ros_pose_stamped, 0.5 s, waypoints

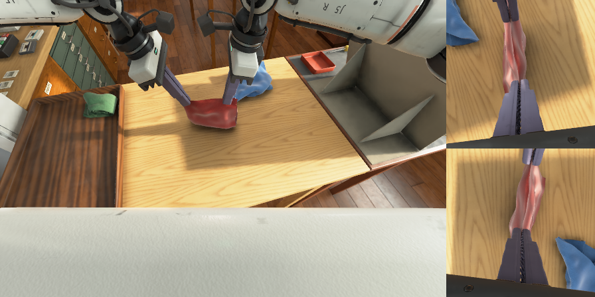R 510 -12 153, 8 19 -98, 99 4 9, 3. L 504 111 153, 9 -34 -93, -100 -4 -8, 3. Base. Head 0 60. Camera 137 0 508, 50 0 -87, 0 -100 0
right_pose: {position: {x: 0.5099, y: -0.0115, z: 0.1532}, orientation: {x: -0.684, y: -0.722, z: -0.098, w: 0.038}}
right_gripper: {position: 0.0026}
left_pose: {position: {x: 0.5039, y: 0.1112, z: 0.1531}, orientation: {x: 0.705, y: -0.685, z: 0.157, w: 0.092}}
left_gripper: {position: 0.0026}
base: {forward: 0.0000, left: 0.0000, turn_left: 0.000}
head: {pan: 0.001, tilt: 1.046}

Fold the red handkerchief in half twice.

right_pose: {position: {x: 0.4625, y: -0.0150, z: 0.1326}, orientation: {x: -0.682, y: -0.723, z: -0.109, w: 0.022}}
right_gripper: {position: 0.0000}
left_pose: {position: {x: 0.4549, y: 0.1102, z: 0.1336}, orientation: {x: 0.700, y: -0.690, z: 0.168, w: 0.078}}
left_gripper: {position: 0.0000}
base: {forward: 0.0000, left: -0.0001, turn_left: 0.000}
